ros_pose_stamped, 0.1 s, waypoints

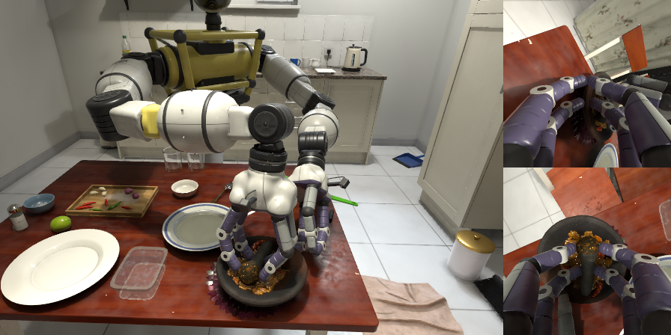R 928 -466 78, 10 -20 -97, -89 -45 0, 46, tips 30 -35 235, 29 37 235, -29 27 233, -29 -24 233. L 961 -330 75, 54 -67 -51, -2 -62 79, 0, tips 29 10 234, 29 -12 234, -29 -18 234, -29 19 235. Camera 1334 -826 604, -68 58 -45, 64 77 1
right_pose: {position: {x: 0.9275, y: -0.4661, z: 0.0775}, orientation: {x: 0.845, y: -0.522, z: 0.097, w: 0.059}}
right_gripper: {position: 0.0460}
right_thumb: {thumb_x: 0.0295, thumb_y: -0.0345, thumb_z: 0.2352}
right_index: {index_x: 0.0295, index_y: 0.0371, index_z: 0.2347}
right_middle: {middle_x: -0.0295, middle_y: 0.0271, middle_z: 0.2334}
right_ring: {ring_x: -0.0295, ring_y: -0.0239, ring_z: 0.2330}
left_pose: {position: {x: 0.9611, y: -0.3297, z: 0.0750}, orientation: {x: 0.862, y: 0.111, z: 0.256, w: 0.423}}
left_gripper: {position: 0.0000}
left_thumb: {thumb_x: 0.0295, thumb_y: 0.0102, thumb_z: 0.2341}
left_index: {index_x: 0.0295, index_y: -0.0124, index_z: 0.2344}
left_middle: {middle_x: -0.0295, middle_y: -0.0181, middle_z: 0.2343}
left_ring: {ring_x: -0.0295, ring_y: 0.0189, ring_z: 0.2346}

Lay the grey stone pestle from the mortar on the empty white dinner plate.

right_pose: {position: {x: 0.9274, y: -0.4657, z: 0.1046}, orientation: {x: 0.845, y: -0.522, z: 0.096, w: 0.058}}
right_gripper: {position: 0.0318}
right_thumb: {thumb_x: 0.0295, thumb_y: -0.0077, thumb_z: 0.2260}
right_index: {index_x: 0.0295, index_y: 0.0008, index_z: 0.2218}
right_middle: {middle_x: -0.0295, middle_y: -0.0014, middle_z: 0.2212}
right_ring: {ring_x: -0.0295, ring_y: 0.0026, ring_z: 0.2217}
left_pose: {position: {x: 0.9609, y: -0.3297, z: 0.0751}, orientation: {x: 0.862, y: 0.114, z: 0.253, w: 0.424}}
left_thumb: {thumb_x: 0.0295, thumb_y: 0.0072, thumb_z: 0.2338}
left_index: {index_x: 0.0295, index_y: -0.0092, index_z: 0.2327}
left_middle: {middle_x: -0.0295, middle_y: -0.0138, middle_z: 0.2335}
left_ring: {ring_x: -0.0295, ring_y: 0.0151, ring_z: 0.2334}
